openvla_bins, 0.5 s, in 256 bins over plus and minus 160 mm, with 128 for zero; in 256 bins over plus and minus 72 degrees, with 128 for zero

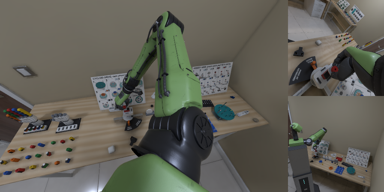R -138 74 673, 2 54 84, -83 48 -29, 18, tips 15 29 124, 24 62 126, 6 62 125, -10 40 64. Base. Head -58 50. Camera 757, 0 -64 -77

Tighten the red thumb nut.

127 128 129 116 157 166 7 128 127 128 128 128 128 128 128 128 128 128 125 128 128 128 128 128
